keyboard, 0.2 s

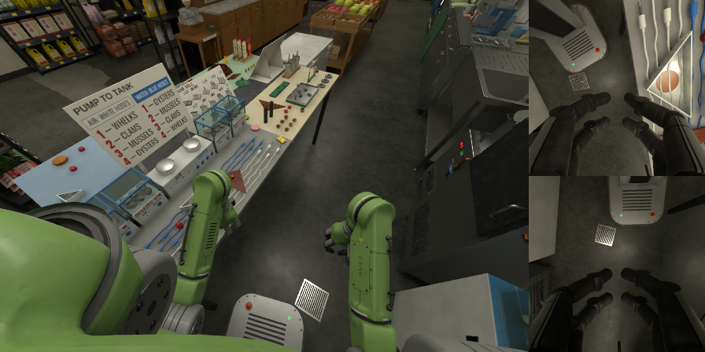R 242 640 195, 0 100 1, -97 0 24, 10, tips 18 -13 146, 18 13 147, -18 13 147, -18 -13 147. L -131 642 268, 0 100 0, -72 0 70, 16, tips 19 16 147, 18 -16 146, -18 -16 146, -18 16 146. Base. Camera 1663, 0 79 61, 100 0 0

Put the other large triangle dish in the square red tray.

R> x1 B 14 -16 6.3
